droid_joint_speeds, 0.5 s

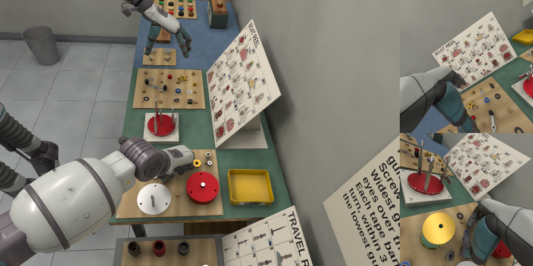R joints 46 48 -60 97 48 -45 11, 657 -196 -2, 1 -1 -100, 82 57 0, 10, tips 24 37 133, 26 79 134, 8 54 93. L joints 53 56 -58 119 35 -74 58, 626 226 168, 0 0 -100, -100 0 0, 119, tips 21 14 152, 30 -130 154, 6 -130 154. Torso joints 559. Base. Camera 643 -603 728, 11 62 -78, 99 -7 8

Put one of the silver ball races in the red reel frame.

[0.00, 0.00, 0.00, 0.00, 0.00, 0.00, 0.00, 0.99, 0.000, 0.010, 0.000, 0.000, -0.014, 0.001, 0.000, 0.000, 0.000, 0.00, 0.00, 0.00, 0.00, 0.00, 0.00, 0.00, 0.00, 0.000, 0.000, 0.000, 0.000, 0.000, 0.000, 0.000, 0.000, 0.000, 0.000, 0.000, 0.000, 0.000]
